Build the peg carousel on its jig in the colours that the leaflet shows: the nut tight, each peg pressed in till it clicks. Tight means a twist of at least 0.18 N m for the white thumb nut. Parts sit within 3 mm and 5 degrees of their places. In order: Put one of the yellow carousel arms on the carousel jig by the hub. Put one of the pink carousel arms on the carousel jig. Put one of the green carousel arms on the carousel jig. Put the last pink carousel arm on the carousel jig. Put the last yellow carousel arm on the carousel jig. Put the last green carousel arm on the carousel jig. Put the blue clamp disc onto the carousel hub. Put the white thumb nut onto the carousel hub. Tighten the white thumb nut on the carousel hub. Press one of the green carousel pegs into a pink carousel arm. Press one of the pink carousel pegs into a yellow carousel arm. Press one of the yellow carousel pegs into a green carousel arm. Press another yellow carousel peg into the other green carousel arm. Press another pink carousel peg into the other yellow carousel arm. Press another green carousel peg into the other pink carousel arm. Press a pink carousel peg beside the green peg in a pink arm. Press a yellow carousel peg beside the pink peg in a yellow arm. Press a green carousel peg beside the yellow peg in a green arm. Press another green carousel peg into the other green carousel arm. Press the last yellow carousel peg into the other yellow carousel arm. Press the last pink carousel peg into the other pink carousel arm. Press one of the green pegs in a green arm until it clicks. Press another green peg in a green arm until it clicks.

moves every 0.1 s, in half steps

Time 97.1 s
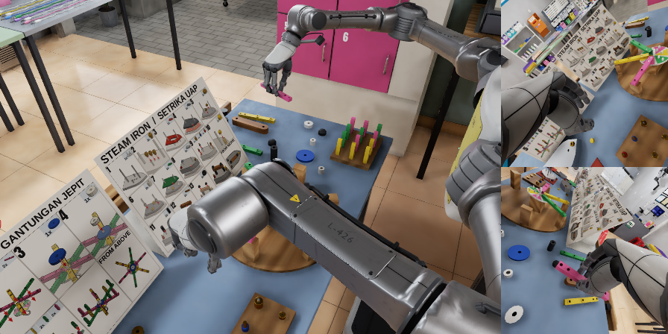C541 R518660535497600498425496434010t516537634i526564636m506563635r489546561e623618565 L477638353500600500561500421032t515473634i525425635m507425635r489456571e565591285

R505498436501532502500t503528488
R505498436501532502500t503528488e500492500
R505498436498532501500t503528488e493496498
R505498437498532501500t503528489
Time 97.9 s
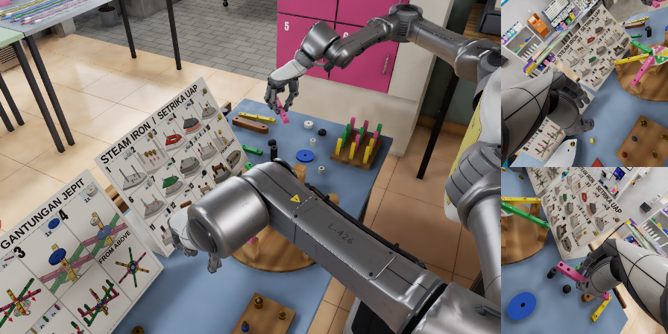C541 R519660505496600499402496480010t516537634i526564636m506563635r489546561e618619563 L477638353500600500561500421032t515473634i525425635m507425635r489456571e565592285

R503500438500532500500t502528489
R503500438500532500500t502528489
R503498436500532500500t502528488
R505498436500532500500t502528488
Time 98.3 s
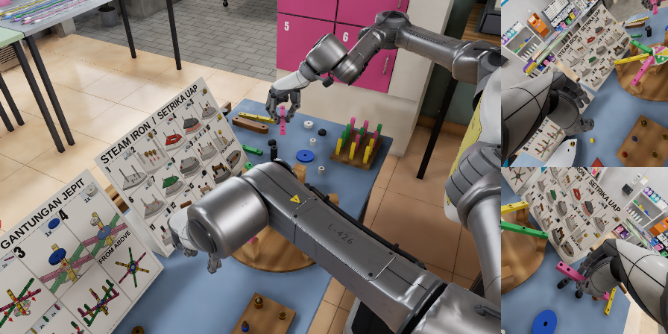C541 R519660493496600500400496502010t516537634i526564636m506563635r489546561e606622557 L477638353500600500561500421032t515473634i525425635m507425635r489456571e565592285

R505498431500532500500t502528488
R506498427501532497500t502527489
R509498422501532497500t502527489
R507500416500530500500t502527489e423496428
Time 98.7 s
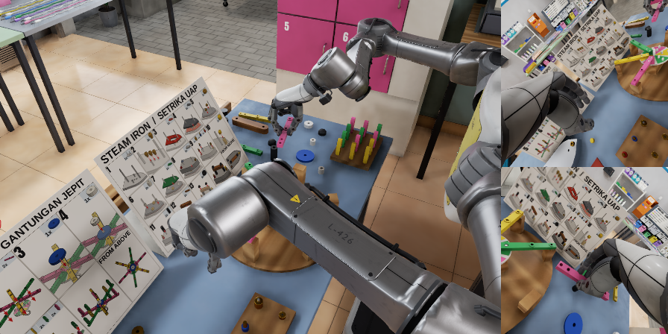C541 R520660475497600501405497530010t516537634i526564636m506563635r489546561e590623545 L477638353500600500561500421032t515473634i525425635m507425635r489456571e565592285

R506500412500528500500t502527489e422474420
R506498412502522499500t502527489e431440421 Le496500501
R507498416501514497500t502527489e442432424
R506498420t502527489e455438430
